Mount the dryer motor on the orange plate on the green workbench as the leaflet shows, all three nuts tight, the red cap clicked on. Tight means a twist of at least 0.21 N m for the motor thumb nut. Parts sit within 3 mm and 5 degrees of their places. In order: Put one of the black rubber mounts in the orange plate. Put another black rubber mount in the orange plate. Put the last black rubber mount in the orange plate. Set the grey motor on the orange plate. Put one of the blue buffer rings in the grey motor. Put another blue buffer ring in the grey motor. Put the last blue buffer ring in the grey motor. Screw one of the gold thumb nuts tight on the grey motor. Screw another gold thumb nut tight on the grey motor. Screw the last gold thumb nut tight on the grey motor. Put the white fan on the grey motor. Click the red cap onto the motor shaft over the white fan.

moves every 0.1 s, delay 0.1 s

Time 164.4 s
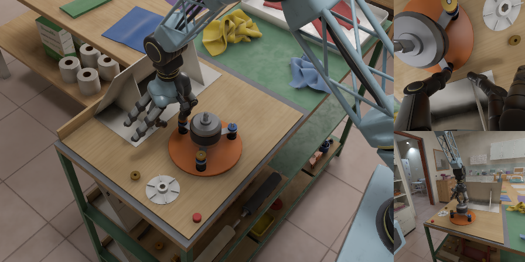C550 R481749472502600501411502455035t500469676i530625657m500528678r470625657e532592419

R510496507499478502500
R516498514499462501500
R516500514499466500500
R507500507499484500500
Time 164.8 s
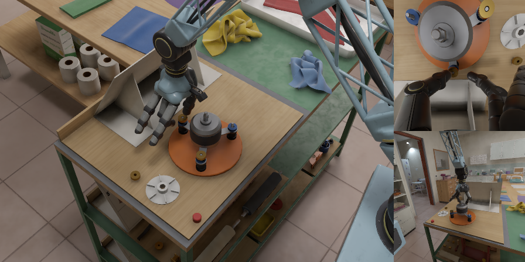C550 R486748476500600501435501424035t500469676i530625657m500528678r470625657e540590425

hold
hold
hold
hold
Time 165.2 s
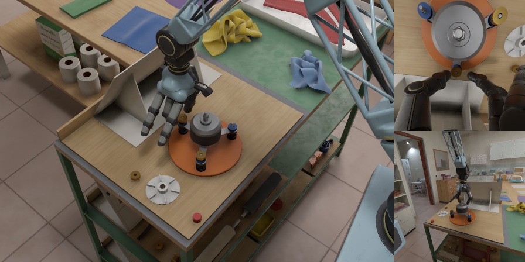C550 R487748477500600500441500420035t500469676i530625657m500528678r470625657e543590428

hold
R501501488500489500500
R502502478500479501500
R502506482500484501500
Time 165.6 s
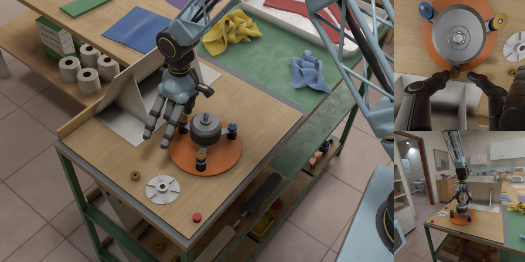C550 R487748473500600500449500414035t500469676i530625657m500528678r470625657e543590427

R500510493500497500500
R494512498500514500500
R489513497499528500500
R486512497498534500500
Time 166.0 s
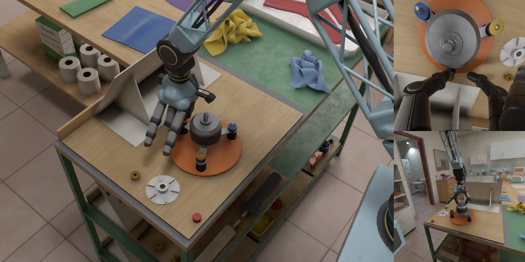C550 R486749471500600502445502416036t500468675i530625657m500528678r470625657e543589426

R485512499498535500500
R485512502498536501500
R486512504498533502500
R496508503497515503500
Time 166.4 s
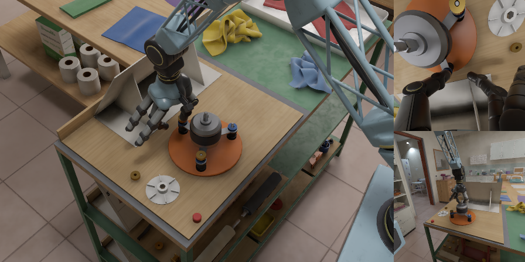C550 R480749471502600503411503454038t500467676i530625657m500528678r470625657e533591419

R504503500497497503500
R508499500498491503500
R506495500499489503500e513493506
R510495499499475502500
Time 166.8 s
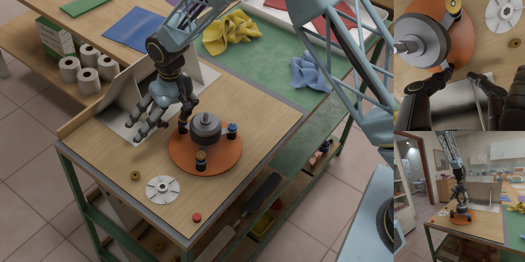C550 R482749472501600501412502453035t500469676i530625657m500528678r470625657e534591419

R514497498499459501500
R514500499499458500500
R509502498499466500500
R504507498500481500500
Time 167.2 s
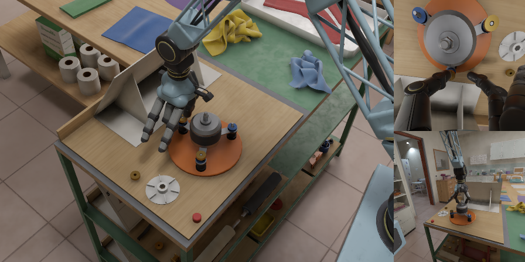C550 R487748471500600500448500414035t500469676i530625657m500528678r470625657e542588425

R501511499500496500500
R495510499500514500500
R489511497499528500500
R486511497498535500500
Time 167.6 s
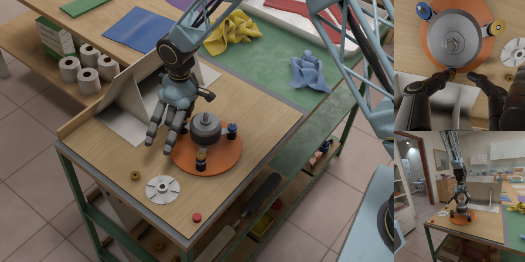C550 R486749471500600502446502416036t500469675i530625657m500528678r470625657e542589426

R486511499498536501500
R485511501498536502500e480512492
R486510502498533502500
R495507501498515502500
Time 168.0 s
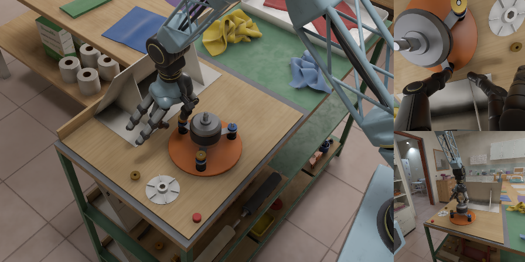C550 R481749472502600502411502454037t500468675i530625657m500528678r470625657e534591419

R505502500498497502500
R509497500498491502500
R507494501499490502500
R511495506499477502500
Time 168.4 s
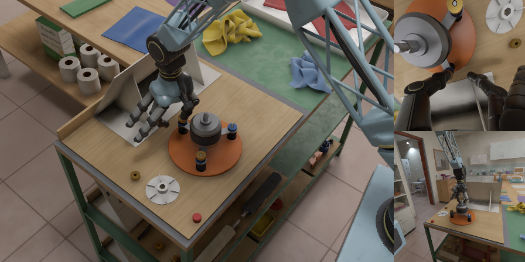C550 R482748472501600501412501452035t500469676i530625657m500528678r470625657e534591419

R517498513499462501500
R516500514499467500500
R507500507500484500500
hold
